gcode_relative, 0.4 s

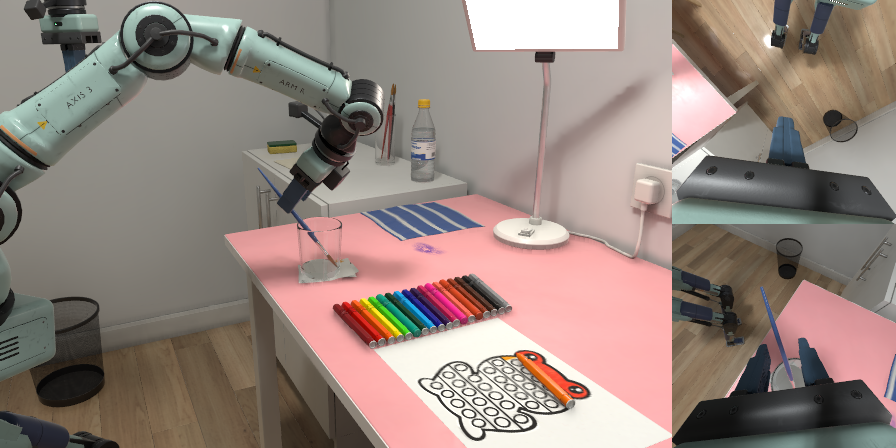R 310 -458 144, 21 64 -74, 98 -13 17, 40. L 296 -27 333, 0 0 -100, 0 100 0, 0. Camera -572 -891 425, 88 36 -32, 37 -93 -3

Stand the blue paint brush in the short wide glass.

T1 G91 G1 X-11.1 Y-30.9 Z60.8 A0.0 B0.0 C-0.5 S78.5
